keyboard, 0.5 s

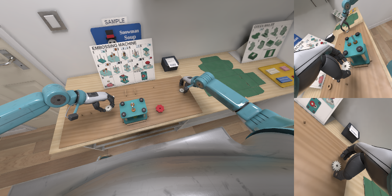R 268 574 450, 0 100 1, -14 -1 99, 54, tips 15 12 124, 24 81 125, 7 81 126. L -211 476 241, 12 99 -6, -74 5 -67, 30, tips 15 -23 124, 24 -68 126, 6 -69 125. Base. Camera 622, 0 85 53, 100 0 0

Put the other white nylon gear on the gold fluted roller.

L> d104 r15 w29 k2 q1 l3 x15 thumb 0 -1 0 index 0 -1 0 middle -1 -1 1
